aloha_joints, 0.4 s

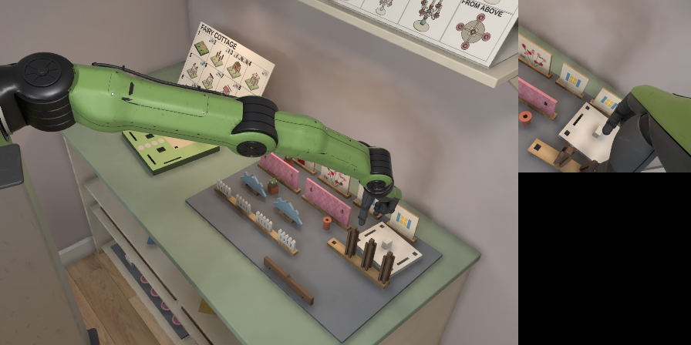R joints -65 67 26 36 135, -39 -788 1002, 3 17 -98, 31 -94 -16, 27, tips 14 18 124, 15 75 125, 7 44 74, -10 40 66. Torso joints 883. Base. Camera -722 -191 1859, 70 -31 -64, -40 -92 1
[-1.135, 1.170, 0.461, 0.629, 2.353, 0.28, 0.014, 0.018, 0.124, 0.015, 0.075, 0.125, 0.007, 0.044, 0.074, -0.010, 0.040, 0.066, 0.883, 0.000, 0.000, 0.000]

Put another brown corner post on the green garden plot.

[-1.141, 1.175, 0.469, 0.623, 2.358, 0.28, 0.015, 0.018, 0.124, 0.014, 0.076, 0.125, 0.007, 0.044, 0.075, -0.010, 0.041, 0.066, 0.883, -0.051, -0.001, 0.028]
